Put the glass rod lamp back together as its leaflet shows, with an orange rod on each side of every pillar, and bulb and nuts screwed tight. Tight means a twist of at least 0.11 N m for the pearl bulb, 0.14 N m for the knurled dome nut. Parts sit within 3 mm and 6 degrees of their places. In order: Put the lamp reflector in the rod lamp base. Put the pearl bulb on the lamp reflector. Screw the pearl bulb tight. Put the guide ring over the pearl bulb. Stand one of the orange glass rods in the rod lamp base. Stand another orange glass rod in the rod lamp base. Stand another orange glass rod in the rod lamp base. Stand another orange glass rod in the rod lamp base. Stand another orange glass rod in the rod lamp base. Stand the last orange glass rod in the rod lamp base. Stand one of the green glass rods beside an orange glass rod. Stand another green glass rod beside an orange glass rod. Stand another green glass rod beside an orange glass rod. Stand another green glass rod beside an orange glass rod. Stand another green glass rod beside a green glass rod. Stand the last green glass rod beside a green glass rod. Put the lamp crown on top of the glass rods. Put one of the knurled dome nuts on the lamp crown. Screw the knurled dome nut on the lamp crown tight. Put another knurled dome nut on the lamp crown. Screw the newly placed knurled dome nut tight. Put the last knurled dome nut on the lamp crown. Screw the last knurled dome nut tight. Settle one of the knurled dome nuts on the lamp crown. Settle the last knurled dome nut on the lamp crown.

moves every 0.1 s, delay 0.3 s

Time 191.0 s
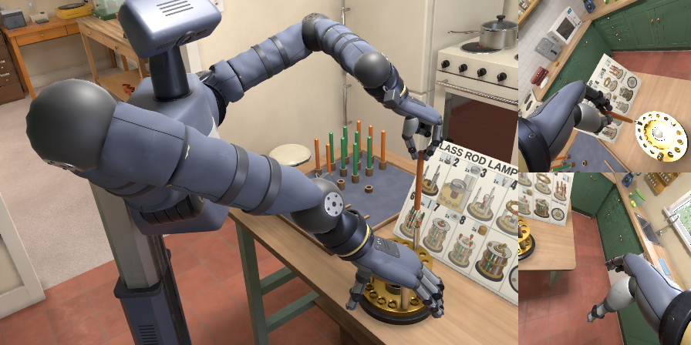C530 R534640384500600500600500496096t515488623i521606624m504606625r487607622l472604602e446548364 L575632479500600500400500504005t515465624i524446625m506444625r490457556l478458551e530581557

L499525497
L500526499500500500500
L501525499
L500524499
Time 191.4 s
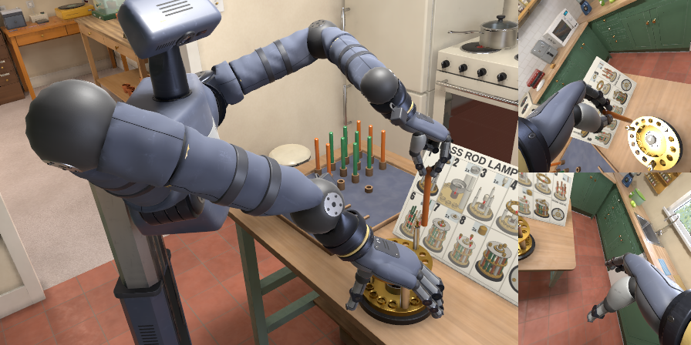C530 R534640384500600500600500496096t515488623i521606624m504606625r487607622l472604602e446548364 L576641473501600500400501505005t515465624i524446625m506444625r489457556l478458551e532586553

L500523500
L499519500
L499514501
L500507501
